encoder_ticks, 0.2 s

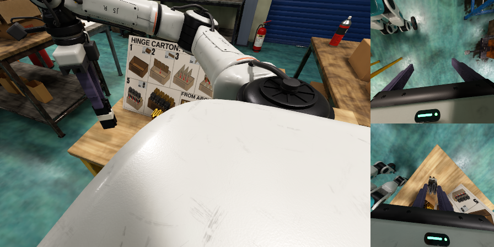R joints 88 60 -70 93 -90 108 0, 471 -359 196, 0 0 -100, 55 -84 0, 32. L joints -6 123 21 89 123 -102 10, 376 462 346, 0 0 -100, 0 100 0, 128. Torso joints 385. Base. Head -70 46. Camera 98 -76 505, 24 -65 -72, -94 -34 0
3053,2727,1248,3110,1027,3281,2051,32,1981,3442,2288,3059,3447,883,2166,128,385,0,0,2048,1253,2571

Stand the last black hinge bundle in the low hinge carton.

3142,2733,1189,3103,1072,3291,1955,22,1983,3441,2288,3059,3447,882,2166,128,384,0,0,2048,1254,2571
